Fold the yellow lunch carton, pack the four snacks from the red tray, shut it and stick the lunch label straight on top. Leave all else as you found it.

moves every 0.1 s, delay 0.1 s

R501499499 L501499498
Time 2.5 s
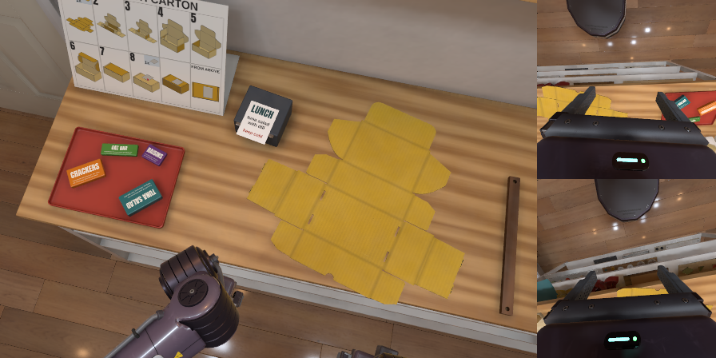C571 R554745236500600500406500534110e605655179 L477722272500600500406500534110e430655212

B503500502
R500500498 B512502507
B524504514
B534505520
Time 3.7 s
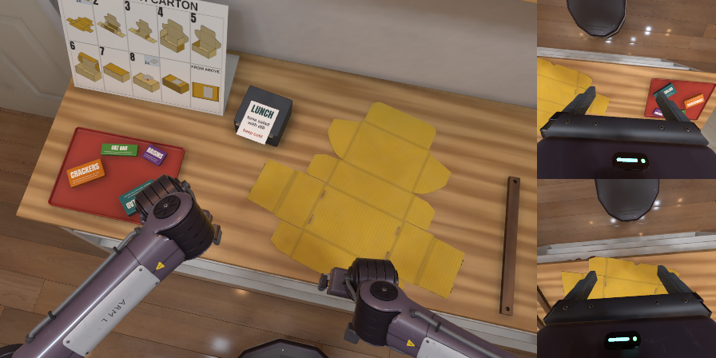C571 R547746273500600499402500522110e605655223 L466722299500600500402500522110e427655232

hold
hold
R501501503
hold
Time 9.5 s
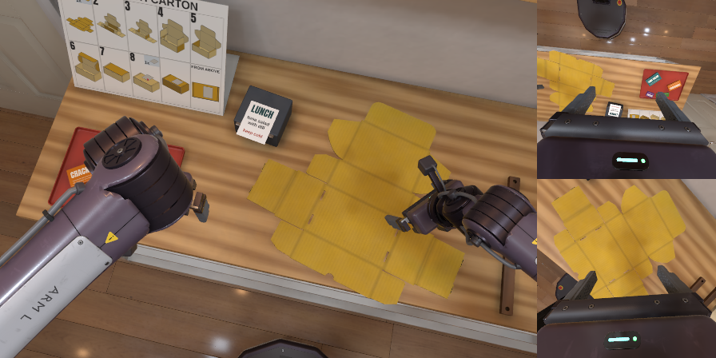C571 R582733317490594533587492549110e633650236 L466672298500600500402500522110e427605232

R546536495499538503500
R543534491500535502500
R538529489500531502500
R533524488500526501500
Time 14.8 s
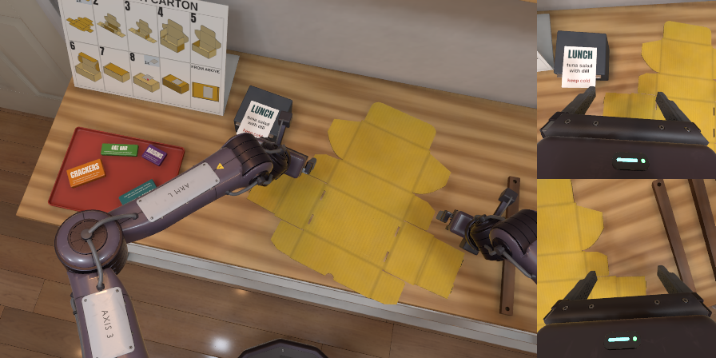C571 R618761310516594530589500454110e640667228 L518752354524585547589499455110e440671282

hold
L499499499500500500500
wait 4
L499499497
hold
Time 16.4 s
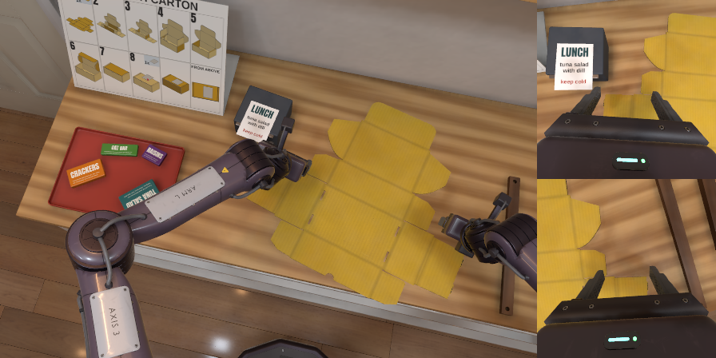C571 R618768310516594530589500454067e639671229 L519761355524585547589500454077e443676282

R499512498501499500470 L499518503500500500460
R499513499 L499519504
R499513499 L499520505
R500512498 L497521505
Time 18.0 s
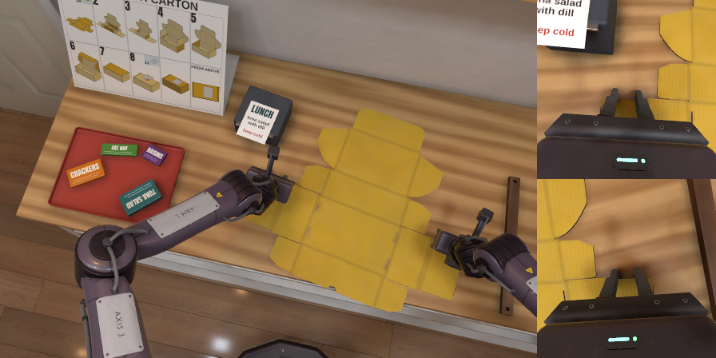C571 R615783306512594532593500464030e639677228 L510783346520585550593499464030e437686278

R494500496500494500500 L484502474499495501500
R493500496500494500500 L485502474499495501500
R492501496500494500500e498497504 L485502474499494500500
R492500497500494501500e498497504 L485501473499494500500
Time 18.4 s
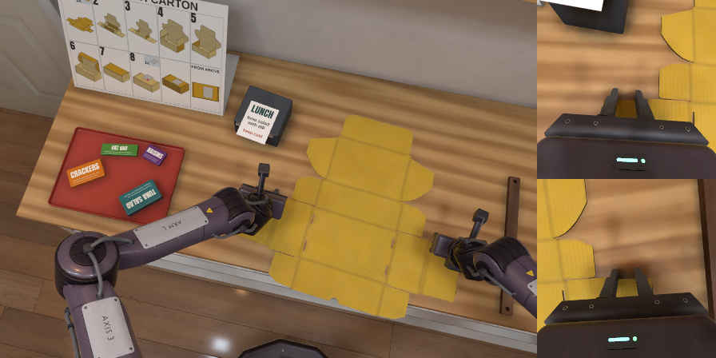C571 R613783305510594534596500472029e640676228 L504783337515585551596500472030e430685274

R492500497499495501500e498500503 L486499475499495500500
R495495499499497500500 L493494487500497501500
R497489500500499501500 L499487499
R498480495503501505500 L501479503
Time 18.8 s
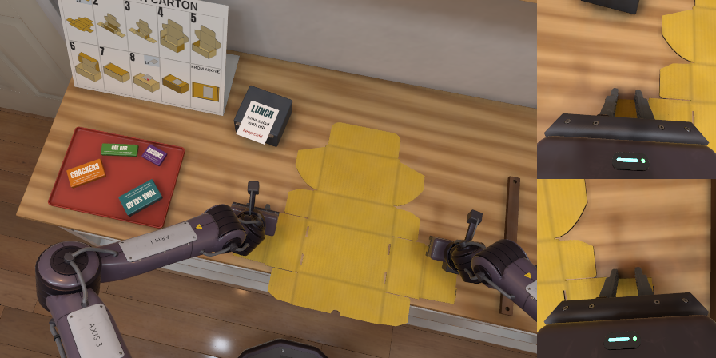C571 R611782304507594533598500478030e640675227 L500781329511585552598500478030e427684272

R496474485505502511500 L500473500
R491469473508504518500 L501470497
R486469464510506522500 L500472496
R479479459512506525500 L499475496
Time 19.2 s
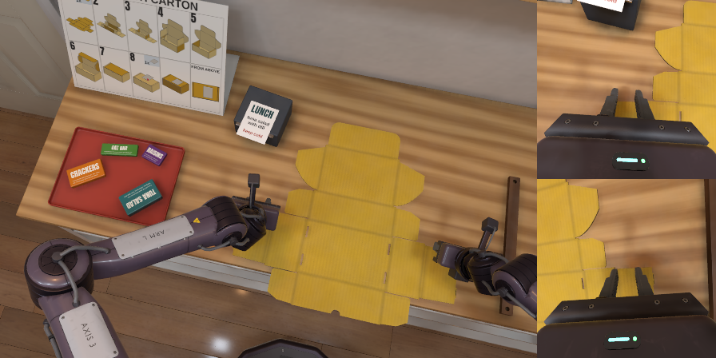C571 R608770296490590542594522475030e650671205 L500770329511585552598500478030e424680272

R472491459512505526500 L499481497
R469498460512505525500 L499490499
R467501460511506524500
R467502460511506524500
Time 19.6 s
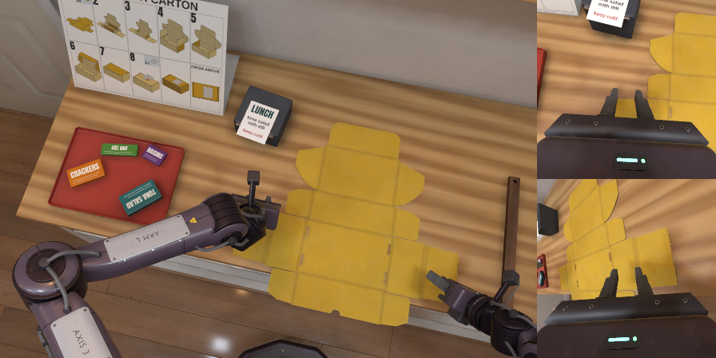C571 R596767278464572559576559474030e652671182 L500763328511585552598500478030e423678271

R469502460512506524500
R470501459512506525500
R472503460512506525500
R479513469513506526500
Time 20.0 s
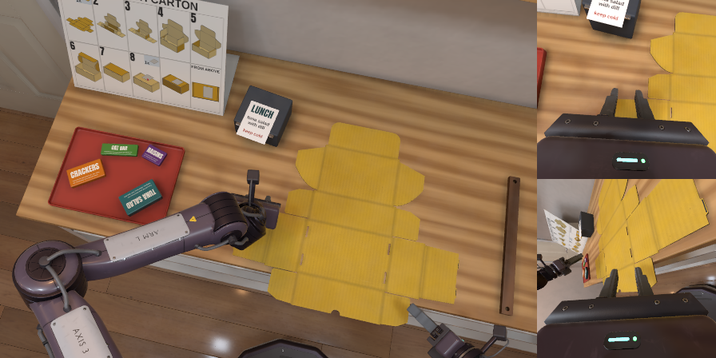C571 R583767261448544573547586481030e651676181 L500763328511585552598500478030e423678271

R486524479513506527500
R492531491512505524500
R496534500510505522500e463574508
R498527501507504516500e466556494 L499499499
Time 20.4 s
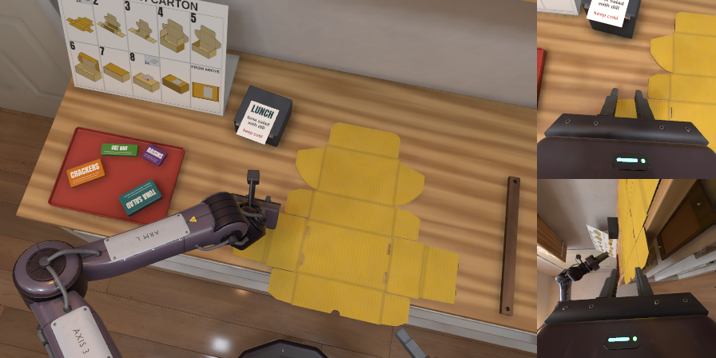C571 R578778254444509582510599495030e640706191 L500763329511585551598501478030e423678271

R499513498503502507500
hold
hold
hold
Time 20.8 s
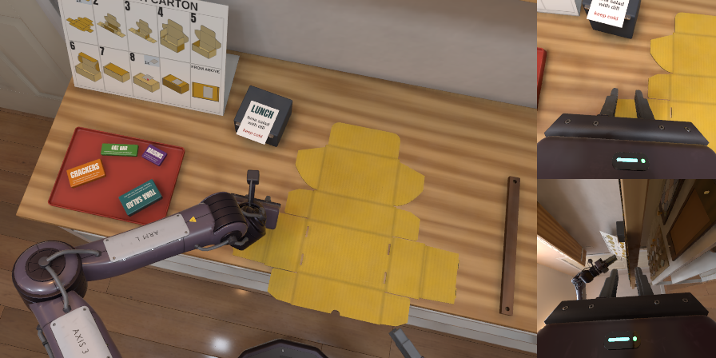C571 R578783254446500584499600500030e636712189 L500763328511585552598500478030e423678271

hold
R499500499
hold
hold
hold
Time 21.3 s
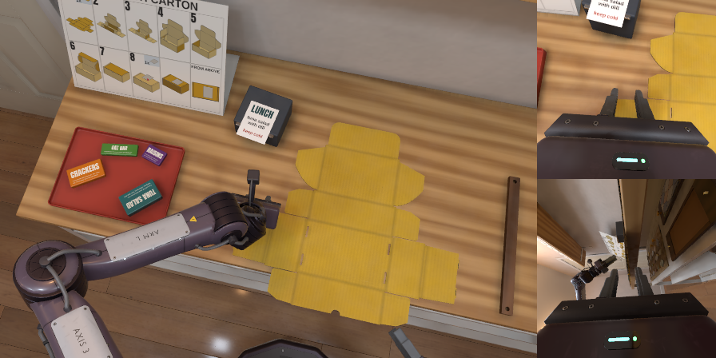C571 R578783254446500584499600500030e636712189 L500763329511585552598500478030e423678271

R492500509e497503499
R485501519e495506502
R484500522500501500500
R485498521
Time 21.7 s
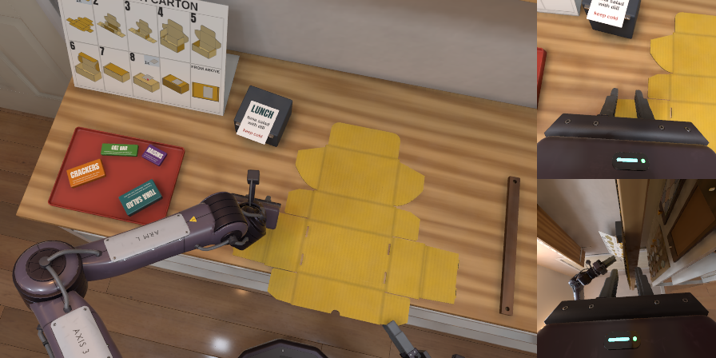C571 R573784261446500584499600500030e634714190 L500763329511585552598501478030e423678271

R487498519
R489500516
R494500509
hold
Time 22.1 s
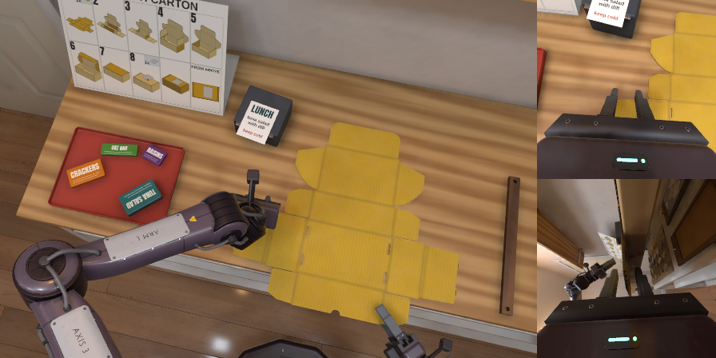C571 R569783268447500584499600500030e633715193 L500763329511585552598500478030e423678271

hold
R500499499500500499470
hold
R500500499
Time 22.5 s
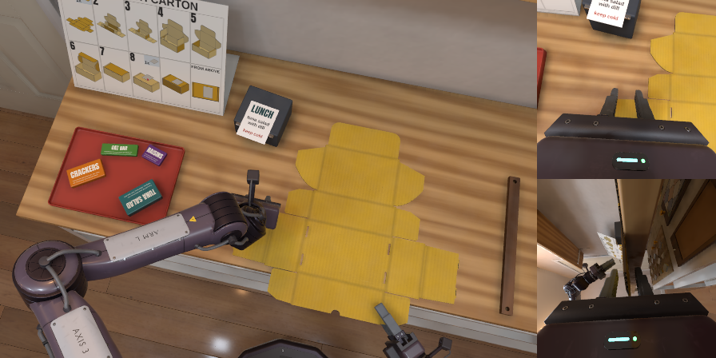C571 R569783268447500585500600500030e633715193 L500763329511585552598500478030e423678271

hold
hold
hold
hold
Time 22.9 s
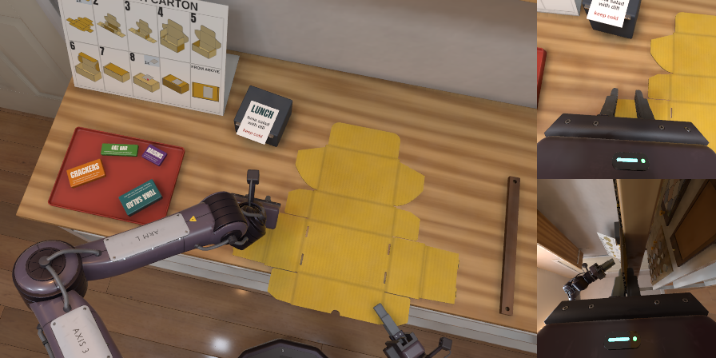C571 R569783268447501584500600499002e633715193 L500763329511585552598500478030e423678271

hold
R500495500490500503500 L498489498495501495500
R500492500478500506500 L498480497490501491504
R500491499474499506500 L498476496489502489500
R499492500474499506500 L499476496489502489500
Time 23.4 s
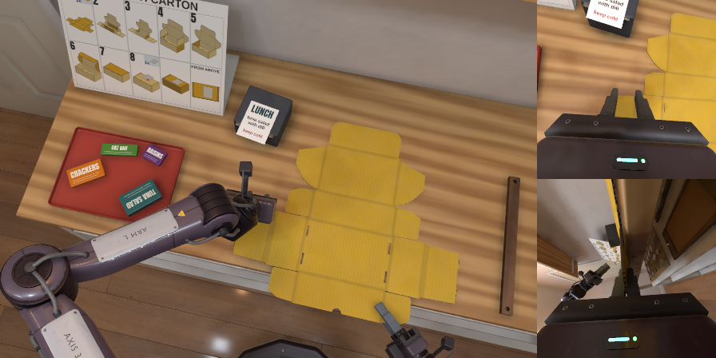C571 R569781269446518582494596474002e641704192 L500757328522589541596487477030e418675268

R499492502473499506500 L499475496489502490500
R500493503473499506500 L499475496489502490500
R501493504473499506500 L498476496489502489500e492489494
R501495504473500506500e508476504 L498477495489502489500e494491495
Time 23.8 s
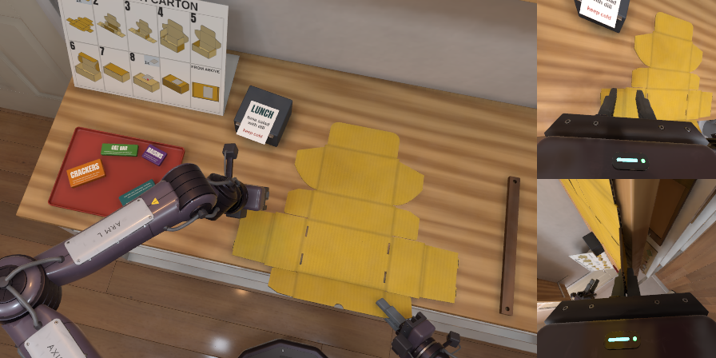C571 R569777270443544569486578439002e648690191 L499746326537589525592468478034e414671265

R501495504473500506500 L498478495489502490500
R501496504473500506500 L498482495489503490500
R501497505473499506500 L498484495489503489500
R502497507473499506500 L498485495489502489504
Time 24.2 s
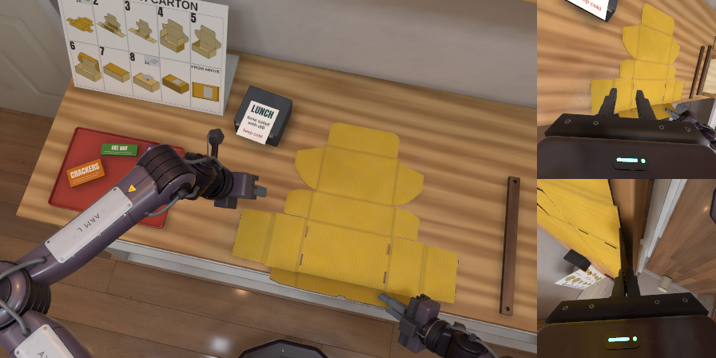C571 R569775272439561551481551416002e650684192 L499738325550586511586452481034e412670263

R501497507473500506500 L498487496489502490500
R501498506473500506500 L498490496489502490500
R501499507474500506500 L498493495489502490500
R502500507474500506500 L497494495489502489500
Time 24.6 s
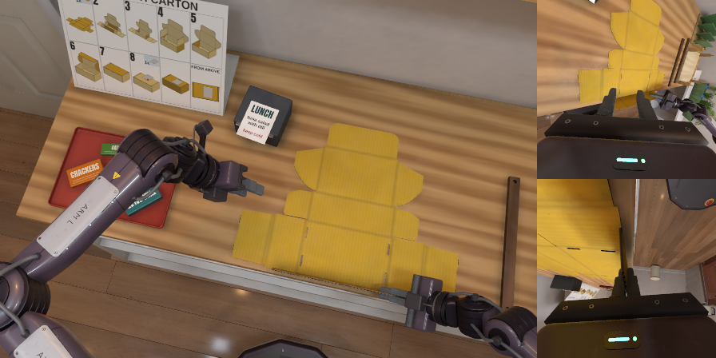C571 R571774276432571521478508403002e648684205 L497733323565576493575435489038e412670263

R501501507473500506500e486504541 L497495496489502489500
R501502507473500506500e482503543 L497497496489502490500
R501503507474500506500 L498499496489502490500
R501504506474500506500 L498501495489503490500
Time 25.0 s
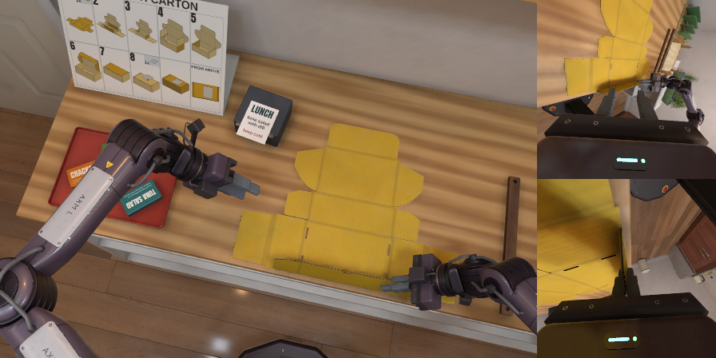C571 R571774279427568495479472406002e643685218 L496732322575564481565424498038e414672265

R500506506475500506500 L497502495489503490500
R500507505475500506500 L496502495489502489500
R499508504477500505500 L496502495490502490500
R499509504479501505500e439511542 L497502496490502491504
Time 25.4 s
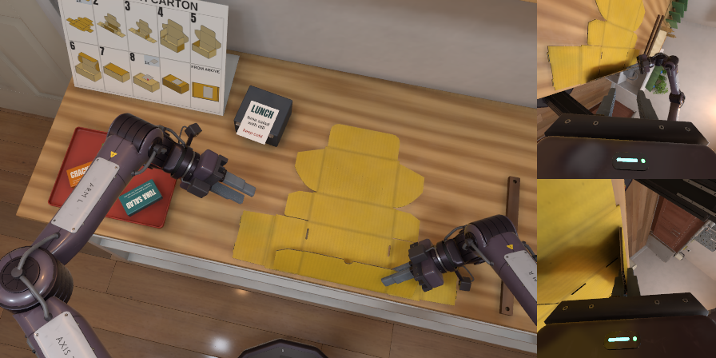C571 R572776282421554470484435426002e628688238 L495733320583546469551415510038e418674269

R499506503486501504500e453511526 L499501496490502491500
R499503500 L499501496490502491500e522496515
R499502495 L500500496490502491500
R499500494499498502500 L499500496490502491505
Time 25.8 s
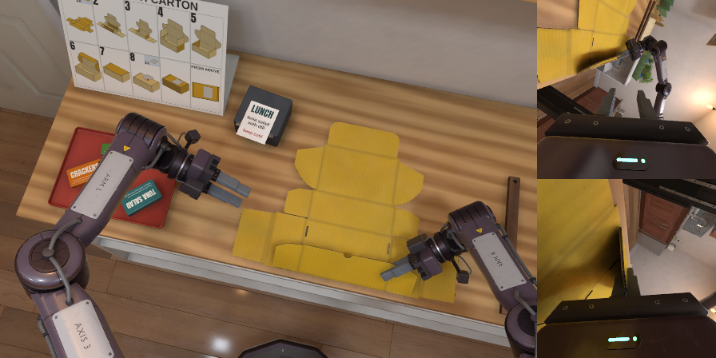C571 R572777285419547464485424437002e612690249 L493734319587527459538411523042e428673276

R498493489503497504500 L499500497493501493500
R497483482510496506500 L499499498497500497497
R498476478515495507500 L501499496
R500473479517496507500 L502499495501500500500
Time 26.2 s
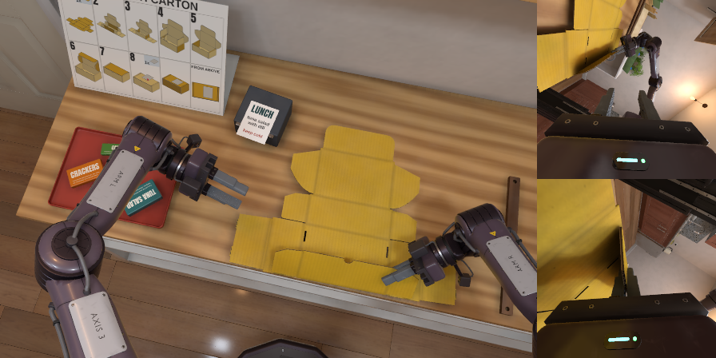C571 R572771280419547465492433427002e625686242 L492734319589518457533410529043e430674277

R501472480516497508500 L505505495
R501471483516497508500 L510515496
R500472485516497508500 L511521496
R499474484515497508500 L510521495
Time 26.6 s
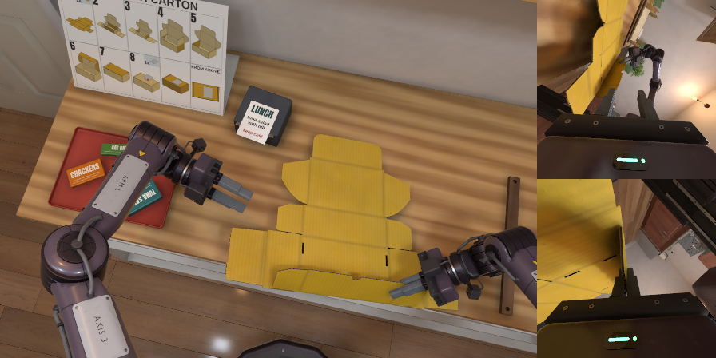C571 R572759272415546473502453412002e640682225 L496740318588518457533410529040e433678277

R499474482514498509500 L509520494
R500474482514499509500 L508519493
R501481487511499507500 L506513494
R501491494
